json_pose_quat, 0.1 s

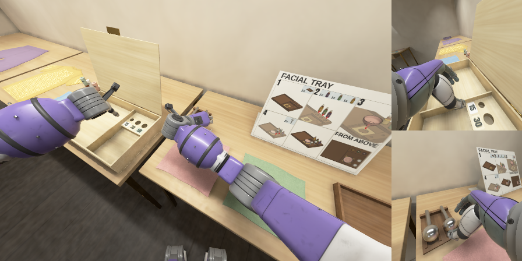R 600 11 60, 59 6 -81, 33 -93 17, 52, tips 15 13 125, 21 80 126, 4 80 125, -13 81 122. L 555 388 146, 43 0 -90, -37 -91 -18, 52, tips 15 -13 124, 21 -80 125, 4 -80 125, -13 -81 122. Base. Head 3 51. Camera 158 4 520, 63 3 -77, 5 -100 0
{"right": {"position": [0.600, 0.011, 0.060], "rotation": [0.029, 0.933, 0.185, 0.308], "gripper": 0.052, "thumb": [0.015, 0.013, 0.125], "index": [0.021, 0.080, 0.126], "middle": [0.004, 0.080, 0.125], "ring": [-0.013, 0.081, 0.122]}, "left": {"position": [0.555, 0.388, 0.146], "rotation": [0.048, -0.953, 0.205, -0.216], "gripper": 0.052, "thumb": [0.015, -0.013, 0.124], "index": [0.021, -0.080, 0.125], "middle": [0.004, -0.080, 0.125], "ring": [-0.013, -0.081, 0.122]}, "base": [0.000, 0.000, 0.000], "head": [0.049, 0.883]}

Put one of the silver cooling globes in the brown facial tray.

{"right": {"position": [0.616, 0.011, 0.039], "rotation": [0.031, 0.933, 0.184, 0.308], "gripper": 0.051, "thumb": [0.015, 0.014, 0.124], "index": [0.021, 0.080, 0.125]}, "left": {"ring": [-0.012, -0.081, 0.122]}}
